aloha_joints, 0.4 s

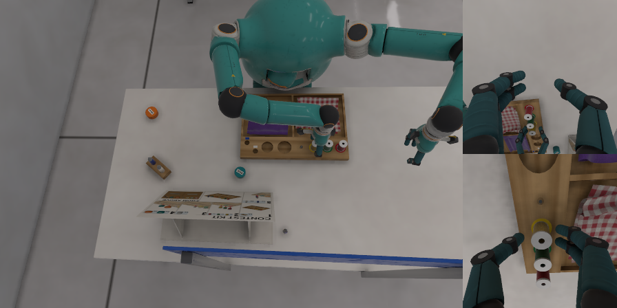R joints 135 25 -92 95 -73 73 94, 404 110 57, 0 0 -100, -100 0 0, 50, tips 0 -34 145, 12 33 147, -12 33 147. L joints 107 100 -64 103 -75 98 22, 470 401 165, 1 1 -100, 99 -17 0, 46, tips 0 32 145, 12 -31 147, -12 -31 147. Torso joints 369. Base. Camera 884 -85 1216, -35 -10 -93, -5 99 -9
[1.870, 1.740, -1.123, 1.799, -1.301, 1.714, 0.375, 0.37, 0.000, 0.032, 0.145, 0.012, -0.031, 0.147, -0.012, -0.031, 0.147, 2.360, 0.440, -1.613, 1.650, -1.272, 1.279, 1.639, 0.39, 0.000, -0.034, 0.145, 0.012, 0.033, 0.147, -0.012, 0.033, 0.147, 0.369, 0.000, 0.000, 0.000]

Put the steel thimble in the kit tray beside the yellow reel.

[1.893, 1.631, -1.100, 1.746, -1.321, 1.741, 0.269, 0.29, 0.000, 0.025, 0.144, 0.012, -0.025, 0.145, -0.012, -0.025, 0.146, 2.425, 0.480, -1.552, 1.639, -1.197, 1.359, 1.619, 0.51, 0.000, -0.041, 0.145, 0.012, 0.041, 0.147, -0.012, 0.040, 0.147, 0.369, 0.000, 0.000, 0.000]
